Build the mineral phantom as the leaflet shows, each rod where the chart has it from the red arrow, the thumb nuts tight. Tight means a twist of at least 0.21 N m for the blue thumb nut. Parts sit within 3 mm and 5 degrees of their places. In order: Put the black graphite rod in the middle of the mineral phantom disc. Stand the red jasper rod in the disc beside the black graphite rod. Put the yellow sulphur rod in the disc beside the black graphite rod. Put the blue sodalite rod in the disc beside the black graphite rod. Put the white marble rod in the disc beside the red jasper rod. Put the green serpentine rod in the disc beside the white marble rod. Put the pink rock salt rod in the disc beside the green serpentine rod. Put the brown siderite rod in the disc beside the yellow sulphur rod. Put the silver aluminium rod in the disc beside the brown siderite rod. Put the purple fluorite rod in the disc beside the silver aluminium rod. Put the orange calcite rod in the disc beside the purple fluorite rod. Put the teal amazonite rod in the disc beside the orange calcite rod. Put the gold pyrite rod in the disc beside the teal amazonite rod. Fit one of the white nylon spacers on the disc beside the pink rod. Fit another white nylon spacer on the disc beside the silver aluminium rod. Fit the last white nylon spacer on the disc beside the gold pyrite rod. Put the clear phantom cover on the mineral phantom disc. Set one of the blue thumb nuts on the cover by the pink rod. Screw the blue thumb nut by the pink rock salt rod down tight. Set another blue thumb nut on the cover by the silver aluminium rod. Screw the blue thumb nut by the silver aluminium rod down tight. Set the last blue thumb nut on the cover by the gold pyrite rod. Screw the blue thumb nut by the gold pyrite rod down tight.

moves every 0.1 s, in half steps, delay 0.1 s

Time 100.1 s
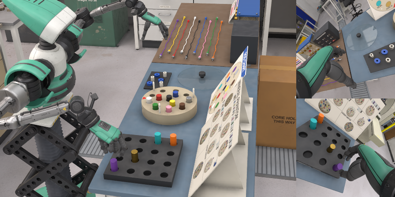C531 R458735550499600500596501471037t514521624i524573625m507573625r490540566l479539560e351696544 L501713756500600500400500508096t515512623i521394624m504394625r487393622l472396602e406696795

R498510500
hold
R500500500
hold
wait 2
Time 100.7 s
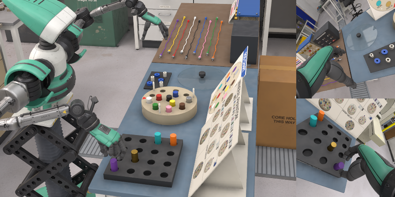C531 R457737549499600500596501471037t514521624i524573625m507573625r490540566l479539560e350696544 L501713756500600500400500508096t515512623i521394624m504394625r487393622l472396602e406695795

R500506500
R498516500t501501500i500499500m499499500
R498526499t501503500i499498500m499498500
R498530499t500501500i500498500m500498500
R500528498t500506500i500493500m500493500
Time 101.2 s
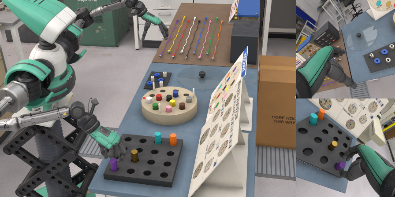C531 R457740549499600500596501471035t515522624i524572625m506572625r490540566l479539560e350696544 L501713756500600500400500508096t515512623i521394624m504394625r487393622l472396602e406695795

R500520500t500510500i500490500m500495500
Ri500495500m500495500
Rt500503500i500495500m500495500
R500500500t500502499i499497499m500497499
